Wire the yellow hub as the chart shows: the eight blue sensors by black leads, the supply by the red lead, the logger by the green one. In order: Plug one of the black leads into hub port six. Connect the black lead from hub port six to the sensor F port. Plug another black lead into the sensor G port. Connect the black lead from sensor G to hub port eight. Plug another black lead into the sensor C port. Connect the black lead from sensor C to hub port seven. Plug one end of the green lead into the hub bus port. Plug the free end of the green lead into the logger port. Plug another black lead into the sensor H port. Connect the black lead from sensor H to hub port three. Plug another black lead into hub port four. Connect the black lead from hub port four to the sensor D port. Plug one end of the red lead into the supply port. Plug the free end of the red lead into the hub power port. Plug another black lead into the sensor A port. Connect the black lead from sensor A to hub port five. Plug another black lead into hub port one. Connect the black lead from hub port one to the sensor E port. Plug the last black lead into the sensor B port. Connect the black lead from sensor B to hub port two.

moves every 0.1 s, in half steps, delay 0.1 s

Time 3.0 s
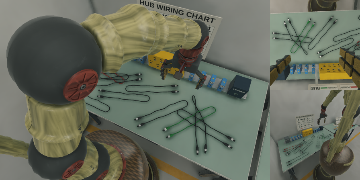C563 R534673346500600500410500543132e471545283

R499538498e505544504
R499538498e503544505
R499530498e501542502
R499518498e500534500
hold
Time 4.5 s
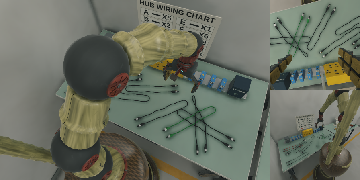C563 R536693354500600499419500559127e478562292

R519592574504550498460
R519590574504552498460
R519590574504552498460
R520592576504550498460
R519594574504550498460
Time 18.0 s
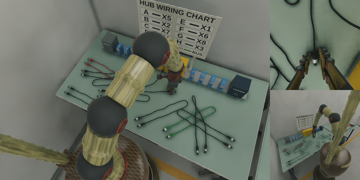C563 R533764380500600500504500600021e501605334

hold
hold
hold
R499484498
R498464496
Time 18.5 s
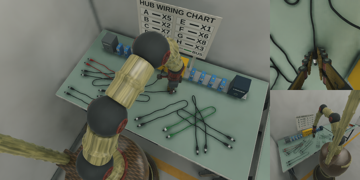C563 R533764381500600500504500600014e501605334

R503434496500482500500
R509404495500452500500
R537398494500426500500
R576420489498414501500
R610458484498408501500
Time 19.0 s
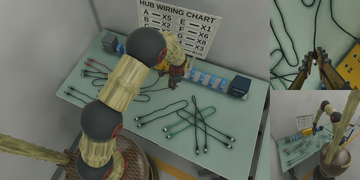C563 R535749381500600501483499598014e498594327

R628490486500408500500
R628514488499414498500
R619530493501428497500
R590538504501450497500
R550542512501476497500
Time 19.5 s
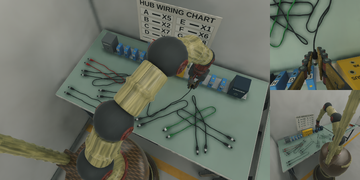C563 R567745378499600500415499553014e513602324

R516532514500492496500
R501516506
R496500502
hold
hold
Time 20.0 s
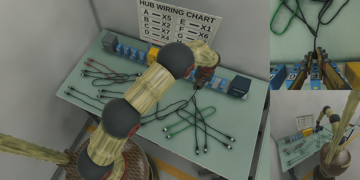C563 R574752380500600500410500543014e518609326

hold
hold
hold
hold
hold
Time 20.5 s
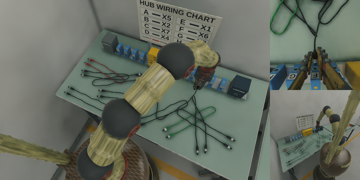C563 R574752380500600500410500543014e518609326

hold
hold
hold
R500496504
R502496508
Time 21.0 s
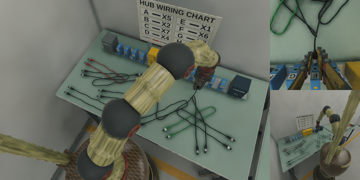C563 R574752380500600500410500543014e518609326

R505494509
R504496507500498500500
R502496508
R503496510
R504494512
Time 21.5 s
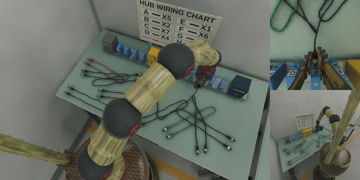C563 R575752382500600500410500543014e519611327

R503494510
R502494512
R503492514
R504490516
R506490520
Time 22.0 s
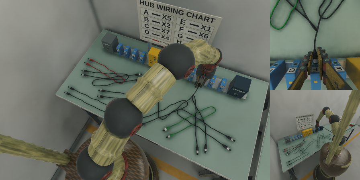C563 R576752384500600499410500543014e519613329

R507490521
R510490522
R510490522
R497496499500500500500
hold
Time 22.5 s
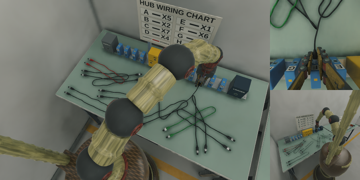C563 R577752386499600498410500543014e520615330

hold
hold
hold
hold
R496496497
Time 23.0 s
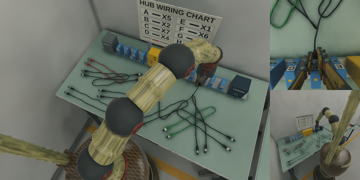C563 R577752386499600498410500543014e520614330

R495496496
R494496494
hold
hold
hold
